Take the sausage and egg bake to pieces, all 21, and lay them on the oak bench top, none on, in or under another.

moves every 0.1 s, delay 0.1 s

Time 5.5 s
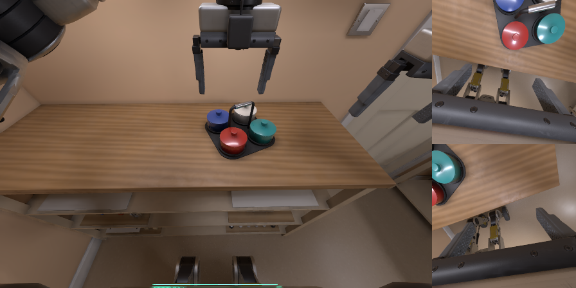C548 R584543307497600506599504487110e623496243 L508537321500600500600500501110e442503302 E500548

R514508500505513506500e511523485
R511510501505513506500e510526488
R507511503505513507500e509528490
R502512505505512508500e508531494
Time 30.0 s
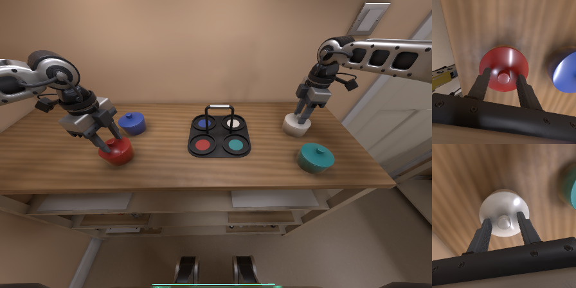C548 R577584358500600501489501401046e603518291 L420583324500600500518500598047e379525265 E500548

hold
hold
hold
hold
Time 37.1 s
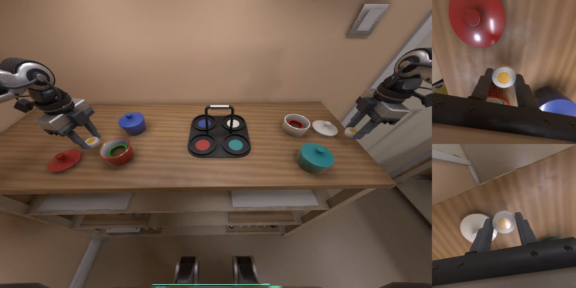C548 R618587340499600501489501401040e622522269 L397590330500600500518500598040e377528262 E500548

R503518499 L501511500
R500509500 L501505500
R499503500500500500514 L501502500500500500514
R499502500500500500513 L500501500500500500513
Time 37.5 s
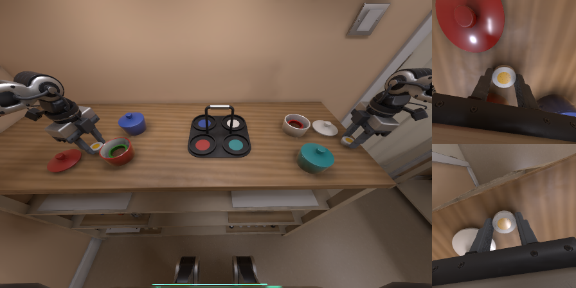C548 R620595340500600501489501401040e622524269 L397595331500600500518500598040e377529262 E500548

L500500500e499497500
Le499497500
hold
hold
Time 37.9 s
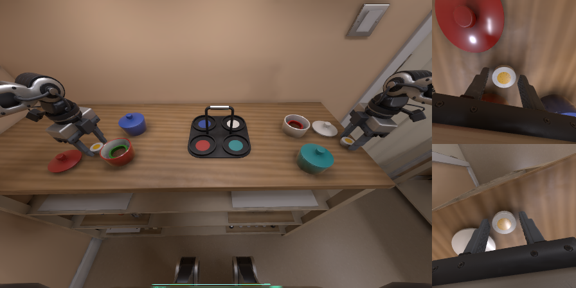C548 R620597339500600501489501401053e622525269 L397596331500600500518500598053e377529262 E500548

hold
R499487501 L500493500
R497474503 L501485500
R486468507 L504478499
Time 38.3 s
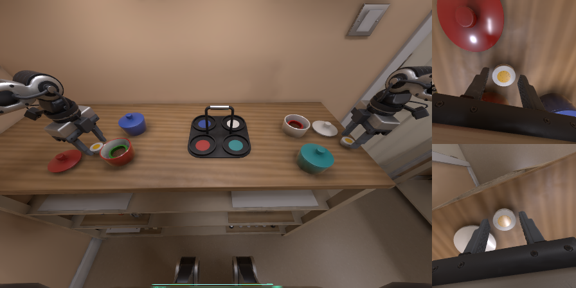C548 R620594339500600500489500401053e622524269 L397595331500600500518500598053e377529262 E500548

R473469511500500500460 L508474497500500500460
R462481516500500500460 L516477495500500500460
R456496518500500500460 L524483492500500500470
R454503520500500500488e480493527 L530491492
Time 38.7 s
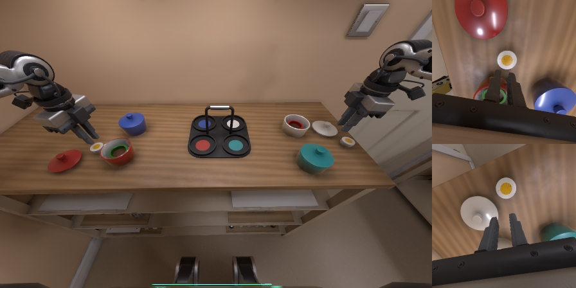C548 R606582345500600501489501401013e619520273 L403584329500600500518500598012e377527261 E500548

R455502522e477494528 L531498491e503496506
R456500521 L528501492
R457502517 L523501493
R466502514 L518502495
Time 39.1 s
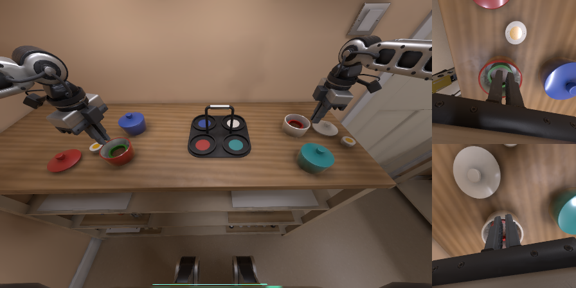C548 R586583354500600501489501401007e610518284 L415582325499600500518500598008e378525263 E500548

R477501511 L513502497
R488500506 L507501498
hold
L500500500
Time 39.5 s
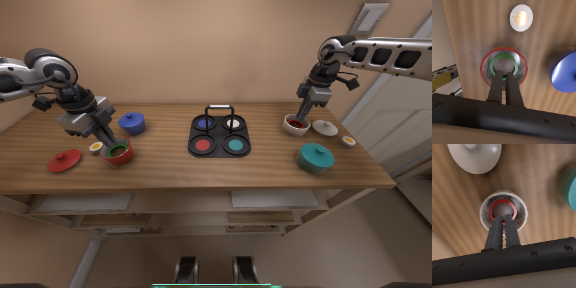C548 R578583358500600501489501401007e603518290 L420583324499600500518500598008e379525265 E500548

hold
R500502500 L500502500
R500512501 L500512500
R500523502 L500523499
R499524502 L500524499
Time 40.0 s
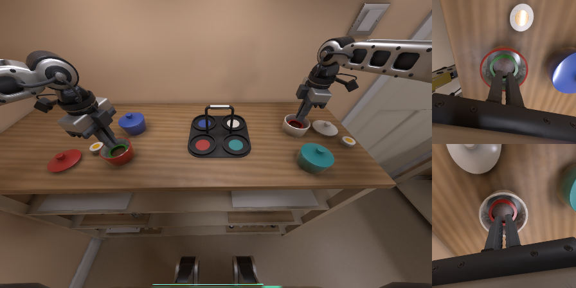C548 R578585358500600501489501401007e603519291 L420585324500600500518500598008e379525265 E500548

R499518501 L501518500
R499510500 L501510500
R500504500500500500519 L500504501500500500519
L500501501
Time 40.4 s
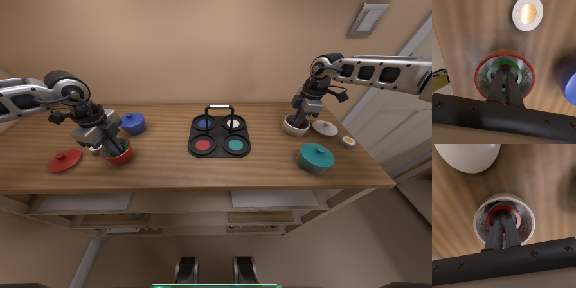C548 R577593358500600501489501401007e602523292 L420593324500600500518500598008e379528265 E500548

hold
hold
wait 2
R500489500 L501489500
R501477499 L500478499
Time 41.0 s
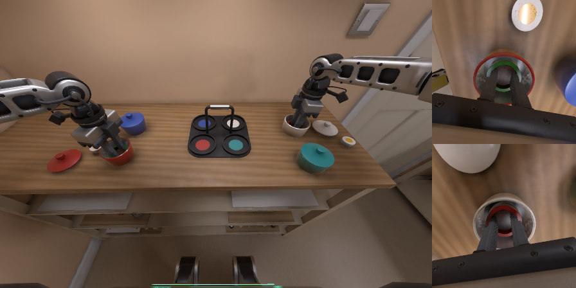C548 R577594358500600501489501401023e602523292 L420593324500600500518500598024e379528266 E500548

R508471493 L492471493
R516473485 L482472487
R525485477 L470483480
R530501472e526498472 L463498475
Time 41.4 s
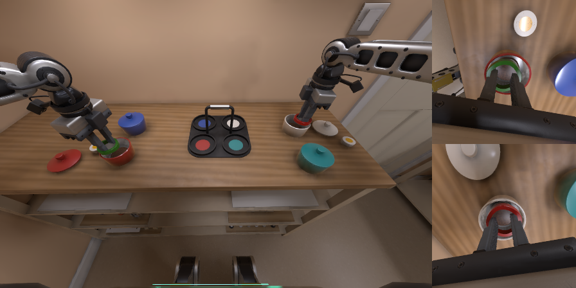C548 R581583355500600501489501401023e606518288 L416582321500600500518500598023e377525261 E500548

R530515473e524503472 L464512476
R525524477 L470522480
R515530485 L481529488
R506531493 L492531495
